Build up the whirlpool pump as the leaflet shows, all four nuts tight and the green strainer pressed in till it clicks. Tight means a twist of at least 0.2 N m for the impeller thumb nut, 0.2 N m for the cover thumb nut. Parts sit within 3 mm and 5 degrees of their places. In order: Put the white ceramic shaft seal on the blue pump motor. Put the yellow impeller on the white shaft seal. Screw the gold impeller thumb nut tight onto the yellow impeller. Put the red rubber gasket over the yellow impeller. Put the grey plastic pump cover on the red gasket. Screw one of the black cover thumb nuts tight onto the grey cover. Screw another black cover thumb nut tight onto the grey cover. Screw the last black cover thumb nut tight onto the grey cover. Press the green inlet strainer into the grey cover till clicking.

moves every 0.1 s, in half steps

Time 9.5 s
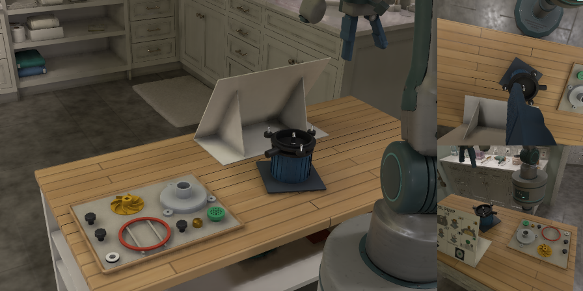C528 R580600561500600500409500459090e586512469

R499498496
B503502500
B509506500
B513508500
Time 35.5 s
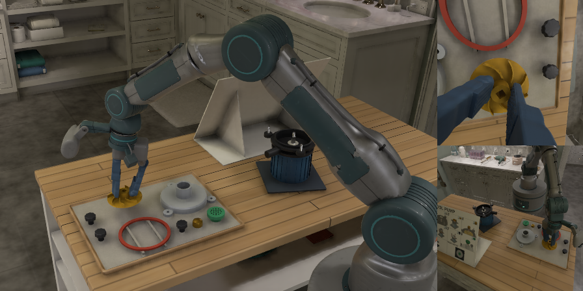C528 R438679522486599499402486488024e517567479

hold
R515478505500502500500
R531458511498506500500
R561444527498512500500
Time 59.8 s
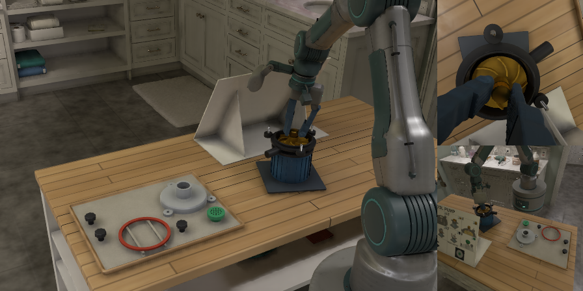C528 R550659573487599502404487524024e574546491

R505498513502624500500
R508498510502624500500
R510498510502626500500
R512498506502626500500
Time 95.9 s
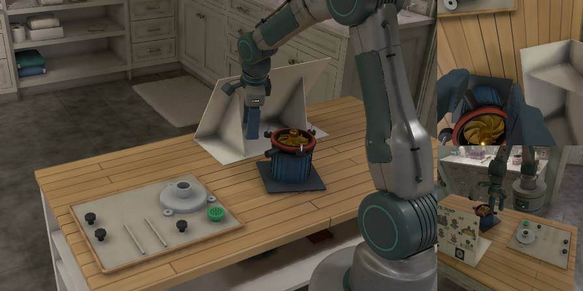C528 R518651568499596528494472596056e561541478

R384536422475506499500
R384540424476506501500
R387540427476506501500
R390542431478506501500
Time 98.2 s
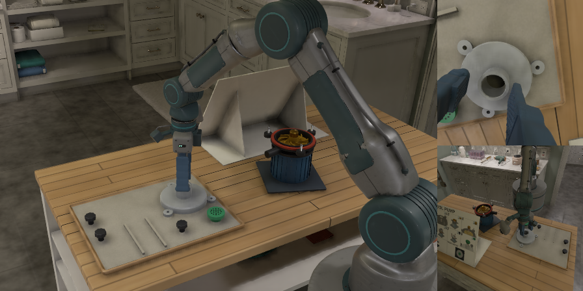C528 R478682543500600500502500600056e533560489

R502536500
R502526500
R502512498
R501502496
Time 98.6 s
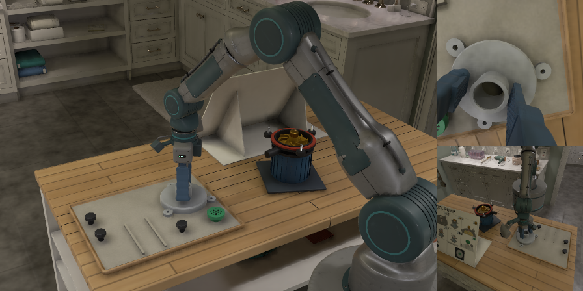C528 R478688543500600500502500600056e531563491

R501496496
hold
R503496497500500500483
hold
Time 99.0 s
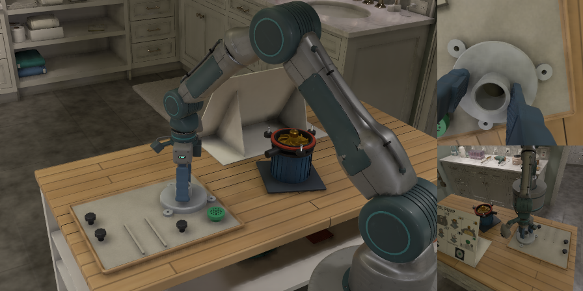C528 R478688543500600500502500600056e531563490

hold
hold
R502498500500500500491
hold
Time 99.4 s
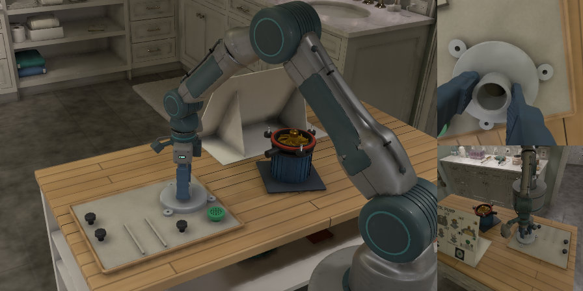C528 R478688542500600500502500600043e531563490

R502496500
R502486500
R502474500
R502458500
R502450500
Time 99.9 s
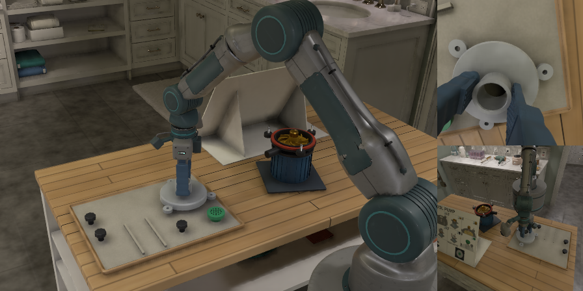C528 R478684543500600500502500600043e532561489

R502450500
R500458500
R502476500
R502490500
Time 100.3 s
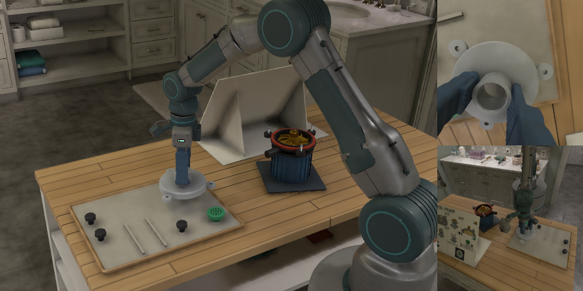C528 R478676543500600500502500600043e534558487

hold
hold
hold
R511474502500498500500
R525452509500494500500
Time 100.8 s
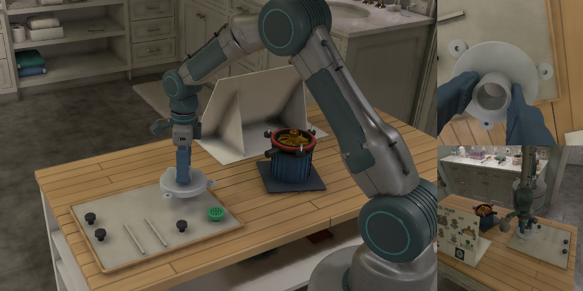C528 R479674543500600500501500600043e534557487

R554432523500486502500
R581428533500478500500
R598422541500474500500
R600422545500474500500
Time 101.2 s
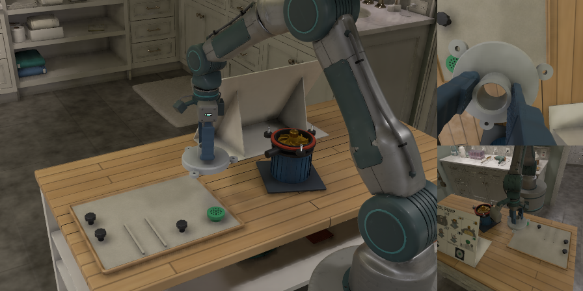C528 R494660550500600500486500599043e545550484

R601424547500474498500
R601430549500472498500
R602438551500472498500
R606446550500472500500
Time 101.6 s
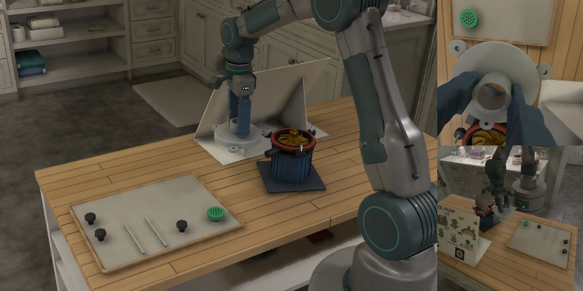C528 R512648558500600500469500595043e557545483

R612456553500472500500
R617466554502472500500
R619476555502472498500
R614486552500474498500
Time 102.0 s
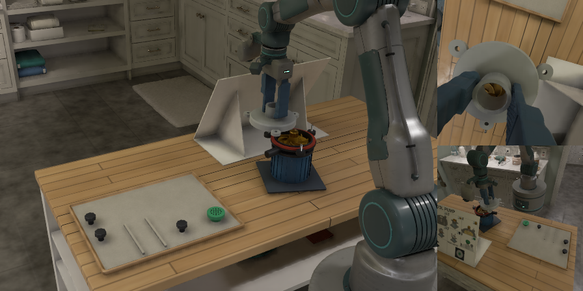C528 R534641569499600500451500587043e566543485

R598504545500478498500
R577524532500484498500
R542538515502490498500
R515542503
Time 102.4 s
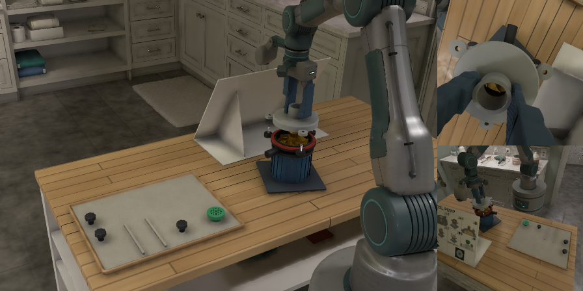C528 R551646577500600500440500580043e571545490

R499528496
hold
hold
hold
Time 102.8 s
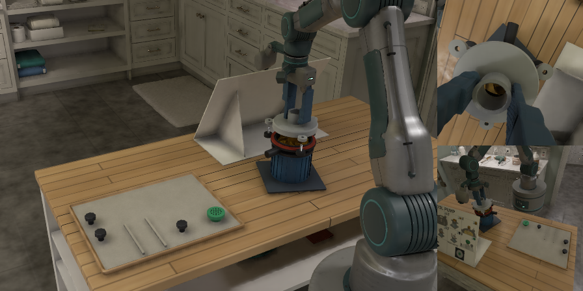C528 R550649576500600500440500580043e571546491

hold
hold
hold
R497498497
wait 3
R502500498
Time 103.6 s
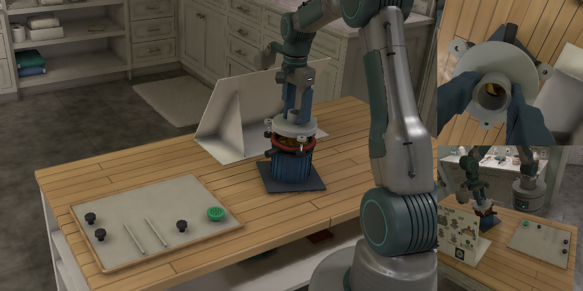C528 R550649576500600500440500580043e571546491

R502506498
R500510498
R500514500
R500516500
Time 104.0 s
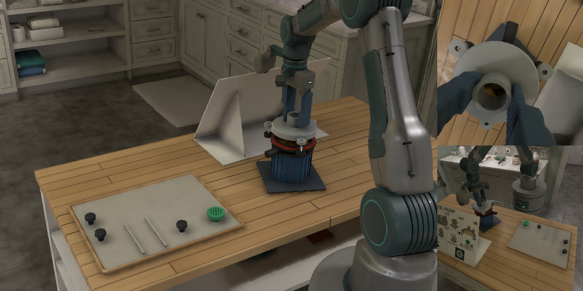C528 R550652576500600500441500580043e571547492

R502520498
R501524496
R502526498
R502518498
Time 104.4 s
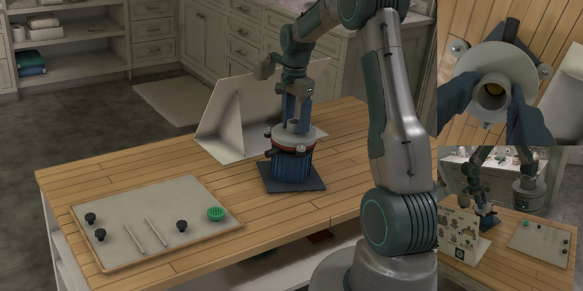C528 R550656576500600500441500580043e570548494

hold
hold
R500500498500500500515
R498500500500500500509
hold
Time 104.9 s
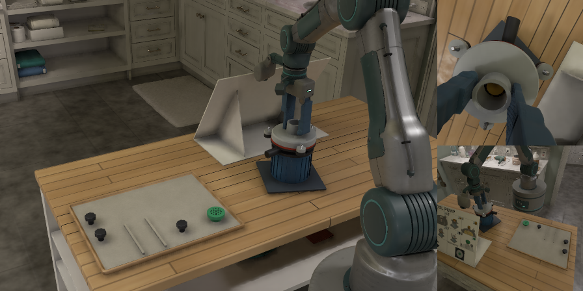C528 R550657577500600500441500580053e570548495

R498498500
hold
hold
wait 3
R499472496
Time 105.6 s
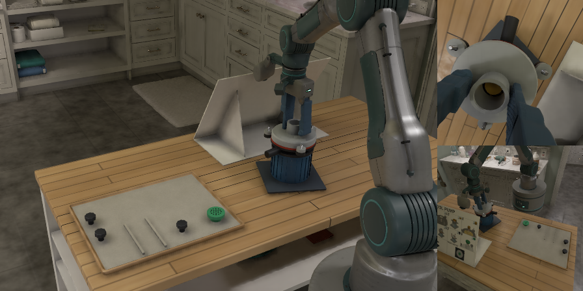C528 R550657577500600500441500580052e570549495

R494448493500498500486
R465436479502484502500
R432446462502470502500
R404468448502458502500
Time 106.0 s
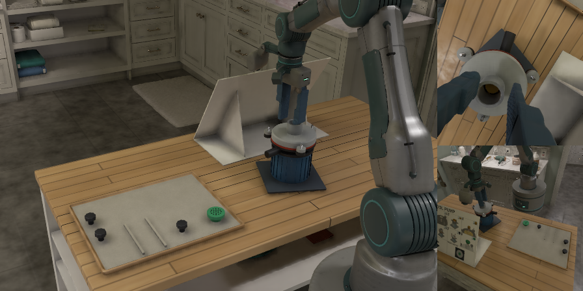C528 R544647574499600501433499574038e569545489

R395488442502454502500
R392502438501450504500
R390504439501450504500
R387506437501450504500
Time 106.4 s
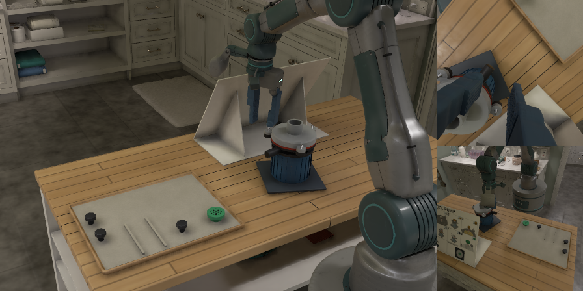C528 R525646564498600502414498551038e562543483

R385508436501450504500
R387512437499450506500
R392516438499450506500
R394522438499450504500
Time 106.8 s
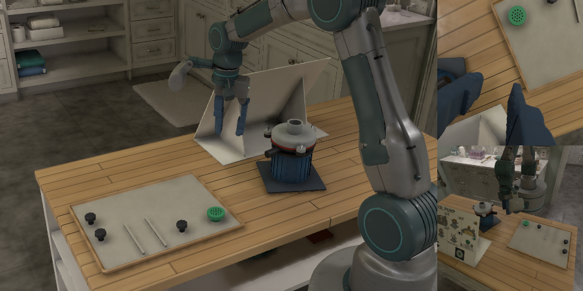C528 R499649550495600501401495515038e553544480

R392524438499450504500
R390526439499450504500
R390526439499450506500
R392526438497450507500
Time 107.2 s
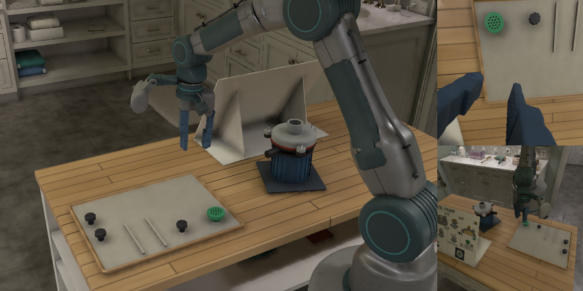C528 R477655538494600499402494480038e542548479

R392526438497452507500
R394526438497452505500
R393526436497450505500
R394526438497450505500
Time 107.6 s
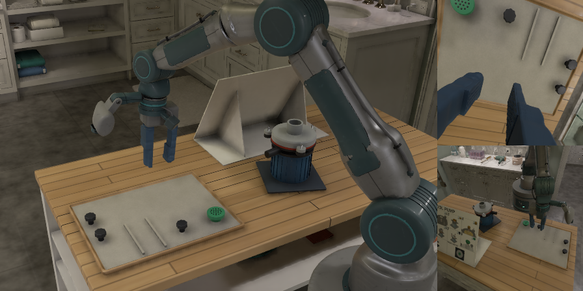C528 R455660526492600495415491448038e530555478

R395526442497450505500
R395528442497450505500
R397532441497450505500
R398536441497454505500
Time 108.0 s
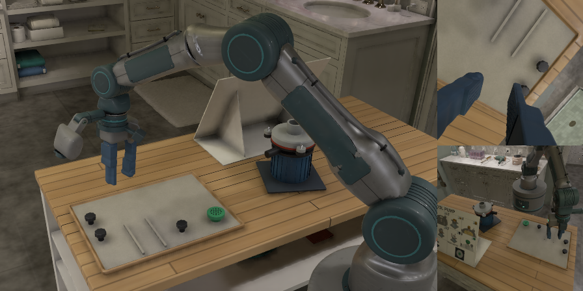C528 R433666514493599490439488422038e515567477

R408538447497458503500
R441544464497472503500
R473548481498486502500
R497532497
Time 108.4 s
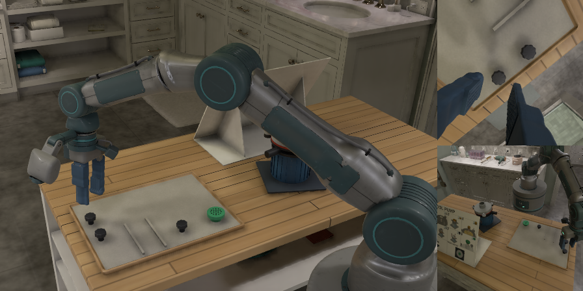C528 R420676507495599487457486411038e505580476

hold
hold
hold
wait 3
R506496499
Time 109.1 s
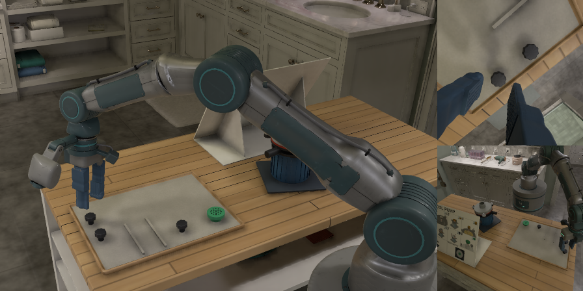C528 R419677507494599487457486411038e504581476

R506496501
hold
R504496499
hold
hold
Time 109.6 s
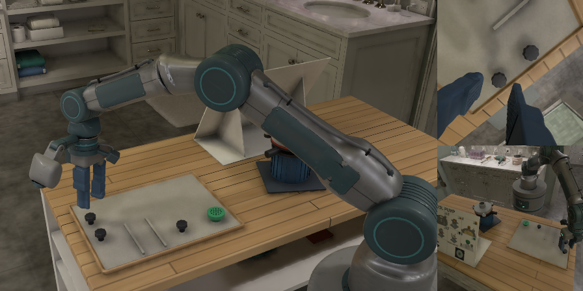C528 R420677507494599487457486411038e505580476

R502514498
R501532496
R501544496
R501542496
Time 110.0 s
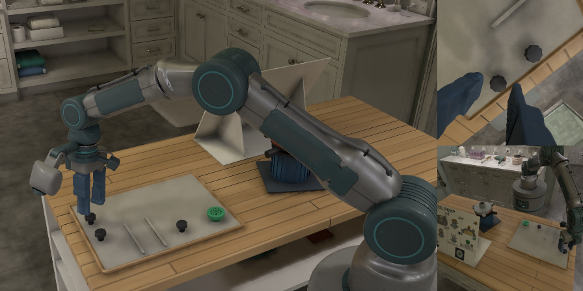C528 R420682506494599487457486411038e503583476

R503534497
R503526497
R504514499
hold
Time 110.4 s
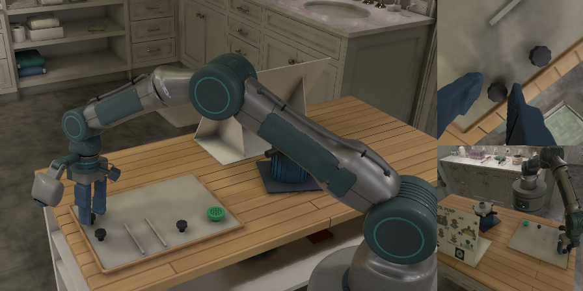C528 R420689506494599487457486411038e502585477

R502496500
hold
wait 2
R502498502
R503498505500500500473
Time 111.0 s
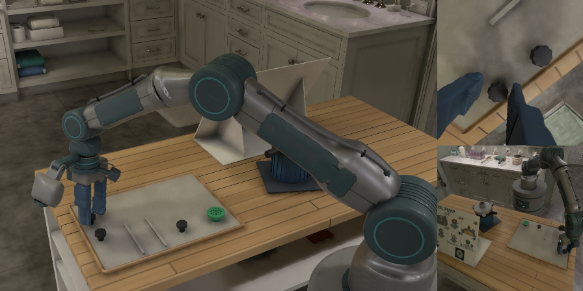C528 R420689506494599487457486411038e502585477

hold
hold
hold
hold
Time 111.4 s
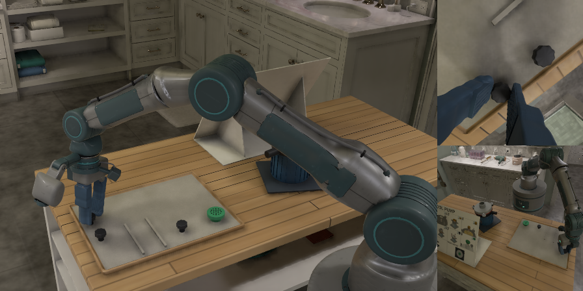C528 R420689507494599487457486411025e502586477

R502486500
R502476500
R502460500
R502454500
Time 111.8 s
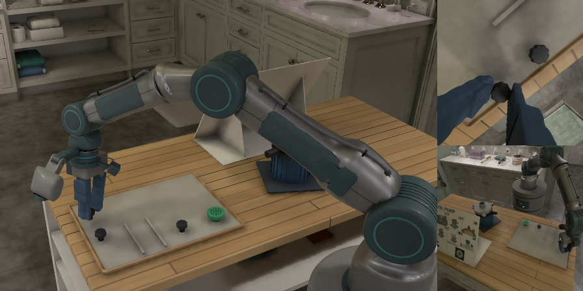C528 R420686507494599487457486411025e503584477

R502452500
R502460498
R503476497
hold
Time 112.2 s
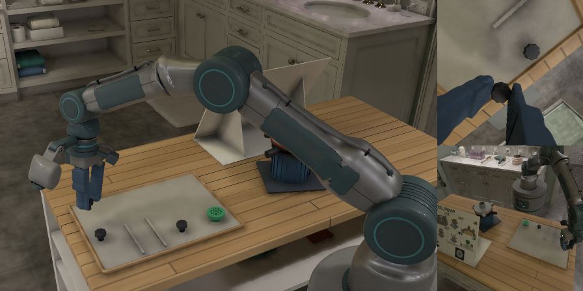C528 R419678507494599487457486411025e504581476

hold
R502496500
hold
hold
R515480505500494500500
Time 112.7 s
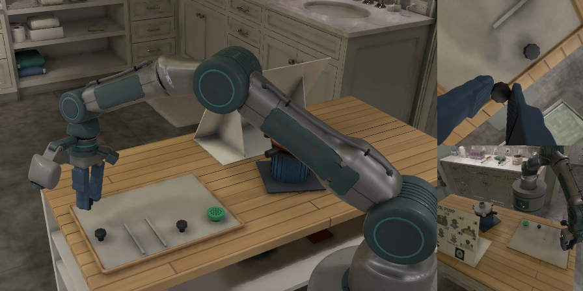C528 R419678507494599487457486411025e504581476

R534462513500488502500
R569454532500476502500
R597460548500464500500
R616466558500458498500
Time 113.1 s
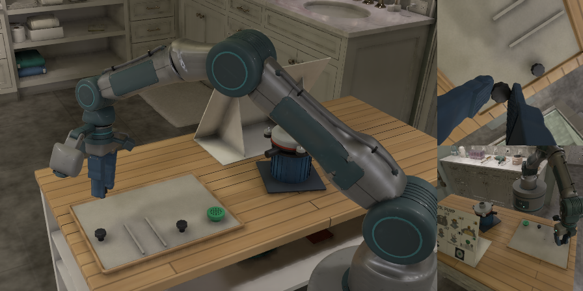C528 R431671512495599487471486405025e512572478

R620464557500456498500
R621466557500456498500
R624466558502456498500
R624466560502456498500
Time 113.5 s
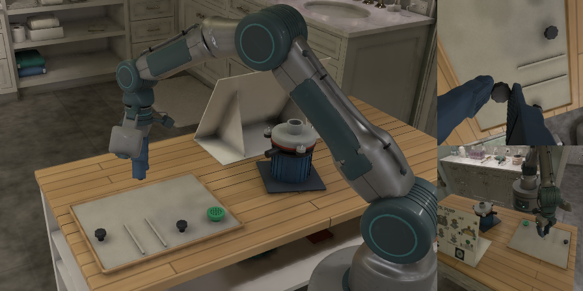C528 R454665524499599486501486401025e525561482

R622464560502454498500
R620464559500454498500
R620466559500456498500
R620466559502456498500
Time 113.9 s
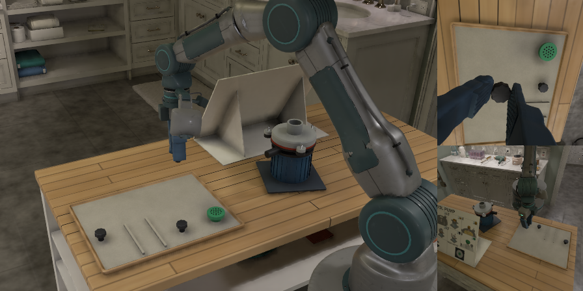C528 R478659536503599486531486406025e538554484

R618462561502456498500
R618462559502456498500
R620464559502456498500
R620466557502454498500
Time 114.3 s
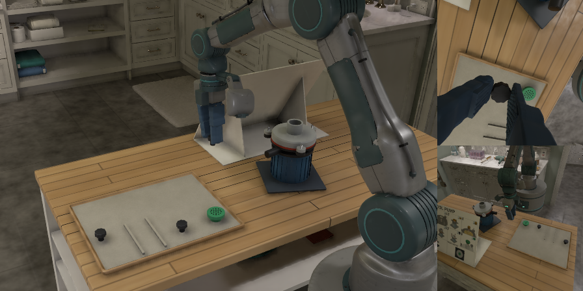C528 R501652547507599488558487420025e549549485

R618468559502454498500
R618472561502456498500
R621476565502456498500
R621480565502456498500
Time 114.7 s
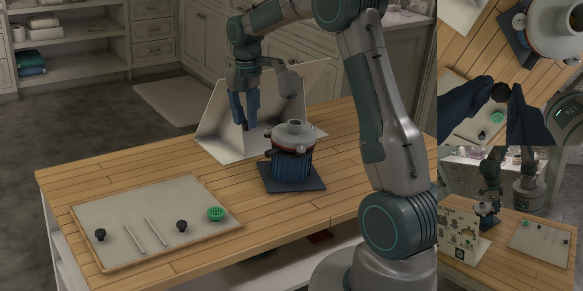C528 R525647559510599491580487442025e559546487

R619484563502454498500
R618488561502454498500
R621490563502456498500
R624492560502456498500
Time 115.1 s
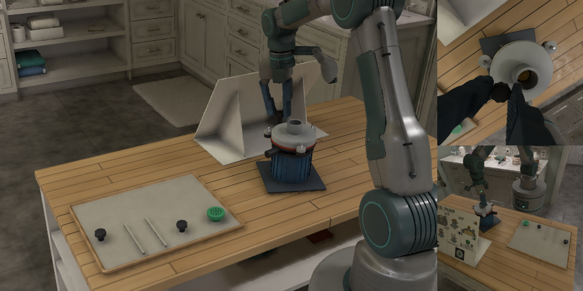C528 R549645572512599495594487469025e567546490

R622496559502456498500
R606508550503462497500
R581524541502472500500
R547536524502484498500
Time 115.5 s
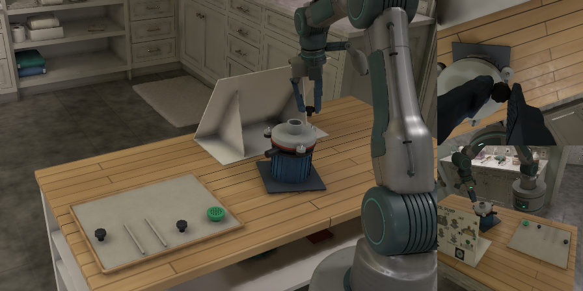C528 R570646582513599498599487494025e575548495

R519540510
R502526498
R497508497502500500500
hold
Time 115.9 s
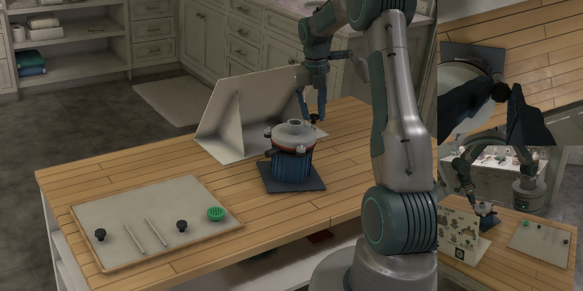C528 R572652583514599499599486497025e575550497

hold
R500498498
hold
hold
R497498495
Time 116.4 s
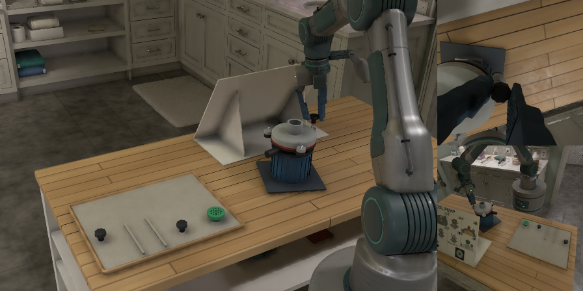C528 R572652583514599499599486497025e575550497

hold
hold
hold
R497502497
R497508497
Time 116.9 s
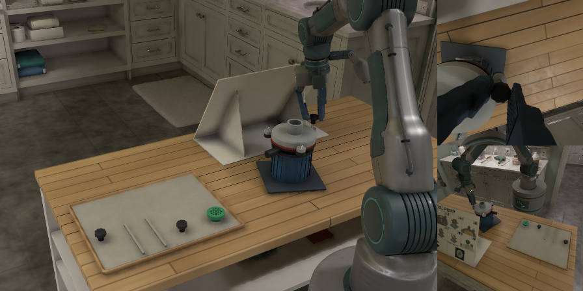C528 R572653583514599499599486497025e575549497

R497516497
R497518497
R499512496
R499504496
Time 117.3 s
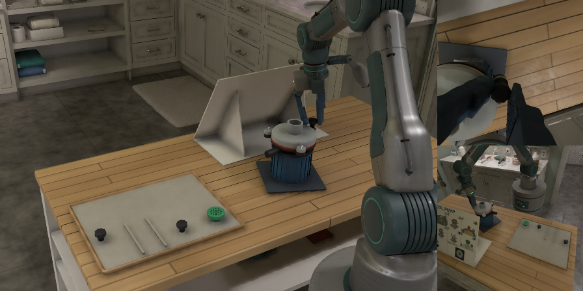C528 R571656583514599499599486497025e575550498

hold
hold
R498500490500548502500
R496500484500598502500
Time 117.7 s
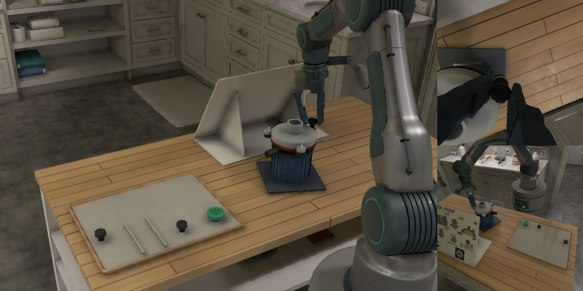C528 R571656582514599497596486477025e575551499

R494500481500628502500
R490500484500630502500
R489500486500630502500
R485498489500628502500
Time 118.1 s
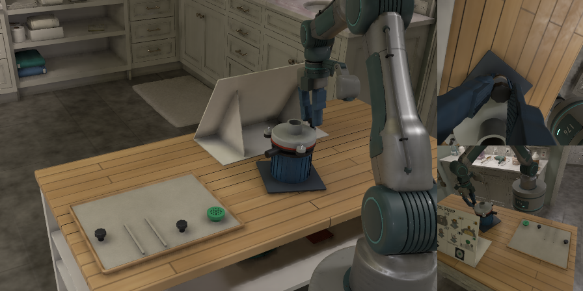C528 R569656580506599488543486411025e576552501

R484498491500628502500
R485498495500630502500
R485498499500630502500
R486498501500628500500
